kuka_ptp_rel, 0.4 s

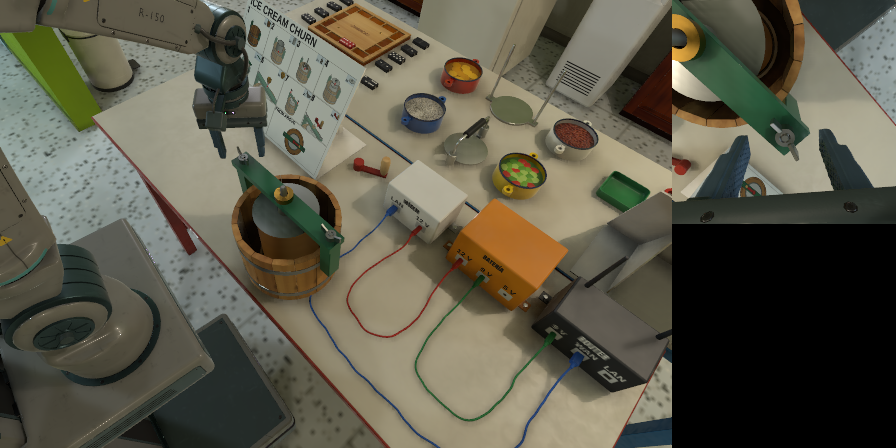R joints 5 5 25 123 -3 53 -36, 407 115 257, 0 -1 -100, -84 54 0, 59. Torso joints 517. Base. Camera 220 -376 786, 36 41 -84, 79 -61 4

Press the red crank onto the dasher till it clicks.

PTP_REL {A1 1.33, A2 6.36, A3 -1.15, A4 -11.34, A5 -0.20, A6 4.25, A7 -7.19}
